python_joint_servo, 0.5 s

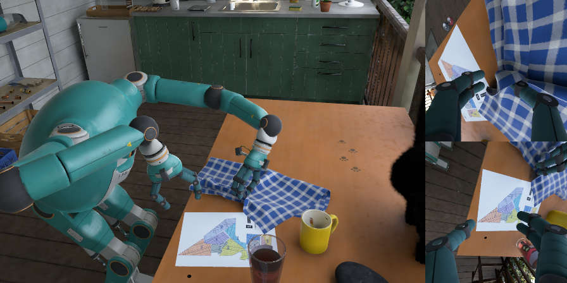R joints 121 107 -69 131 105 -78 31, 440 -274 149, 27 15 -95, 87 39 31, 72, tips 0 -45 146, 12 44 147, -12 44 147. L joints 116 29 -70 51 -64 84 108, 577 -77 37, -30 -44 -84, 38 75 -54, 40, tips 0 29 145, 12 -27 147, -12 -28 147. Torso joints 310. Camera 736 -1013 783, -22 83 -50, 97 24 -4
right.servo_j([2.114, 1.859, -1.204, 2.295, 1.835, -1.355, 0.540])
right.gripper.move(0.072)
right.move_thumb(0.000, -0.045, 0.146)
right.move_index(0.012, 0.044, 0.147)
right.move_middle(-0.012, 0.044, 0.147)
left.servo_j([2.031, 0.504, -1.219, 0.896, -1.115, 1.467, 1.883])
left.gripper.move(0.040)
left.move_thumb(0.000, 0.029, 0.145)
left.move_index(0.012, -0.027, 0.147)
left.move_middle(-0.012, -0.028, 0.147)
torso.move(0.310)

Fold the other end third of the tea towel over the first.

right.servo_j([2.113, 1.860, -1.204, 2.295, 1.835, -1.354, 0.539])
left.servo_j([2.106, 0.354, -1.258, 0.665, -1.176, 1.677, 1.358])
left.gripper.move(0.039)
left.move_index(0.012, -0.028, 0.147)
